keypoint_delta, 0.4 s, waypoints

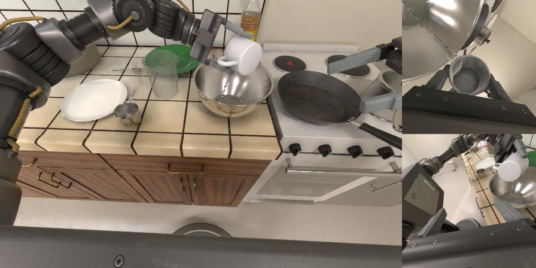R 250 170 229, -89 45 6, 13 13 98, 110. L 100 229 434, 92 34 -19, 39 -85 35, 81. Camera 445, 0 81 59, 100 0 0

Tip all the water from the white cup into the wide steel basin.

R500500500 L489509507493468528533436487
